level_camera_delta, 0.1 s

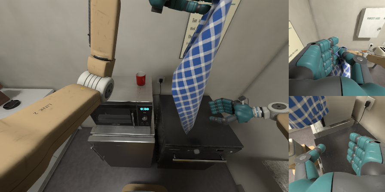R 465 533 415, -74 54 40, 48 1 87, 79, tips 0 -54 180, 43 51 183, 14 51 183, -14 51 183, -43 51 183. L 183 -35 386, 98 17 4, 4 1 -100, 0, tips 0 16 181, 43 -5 184, 14 -5 184, -14 -5 184, -43 -5 184. Head 2 42. Camera 794, 0 67 74, 100 0 0

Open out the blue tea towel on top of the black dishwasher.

R500500500500500500501t500500500i500500500m500500500r500500500l500500500 L500500500500500500501t500477489i500510496m500510496r500510496l500510496
